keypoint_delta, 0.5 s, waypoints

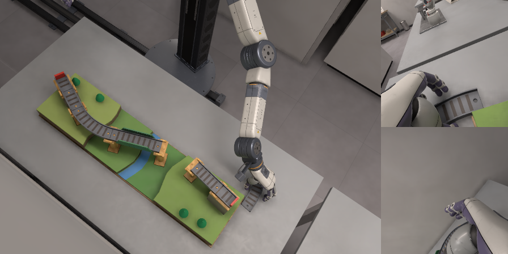R -281 861 849, 40 4 -92, -90 22 -39, 96, tips 15 -12 123, 21 106 124, 4 106 125, -13 107 122, -28 104 102. L 344 1249 306, -9 97 -23, -89 3 46, 60, tips 15 -10 124, 24 -85 126, 6 -85 125, -10 -40 66, -22 -39 60. Base. Camera 2033, 7 91 41, 100 -8 0

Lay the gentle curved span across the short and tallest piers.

R500500500 L501508500502500498494501502t500501500i500501500m500501500r500500500l500500500 B500500500
